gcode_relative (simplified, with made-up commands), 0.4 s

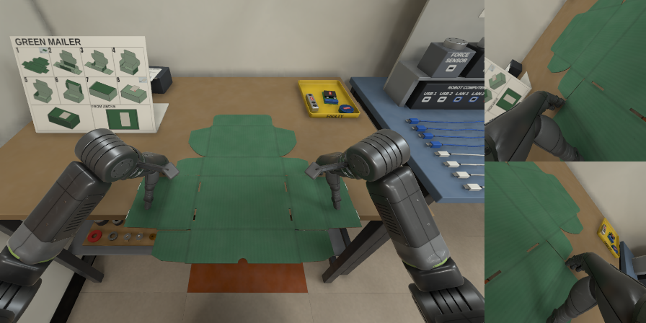R 506 -223 799, -8 -14 -99, 98 16 -10, 96, tips 15 -12 123, 21 105 124, 3 106 125, -13 107 122, -28 104 102. L 506 223 800, -8 13 -99, -98 16 10, 96, tips 15 12 123, 21 -104 125, 4 -107 126, -13 -107 122, -28 -104 102. Base. Head 0 37. Camera 163 0 1262, 69 0 -73, 0 -100 0

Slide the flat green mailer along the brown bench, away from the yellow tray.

T1 G91 G1 X6.0 Y2.4 Z40.8 A2.0 B0.2 C-0.6 S96.0
T1 M100 (index) -1.3 0.6 -0.8
T2 G91 G1 X2.0 Y-4.8 Z33.1 A0.4 B-0.4 C-2.0 S93.4
T2 M100 (thumb) 0.0 -7.8 2.0
T2 M100 (index) 0.0 4.7 0.7
T2 M100 (middle) 0.3 0.6 -0.8
T2 M100 (ring) 0.0 7.0 0.0
T2 M100 (little) 0.0 5.0 3.0
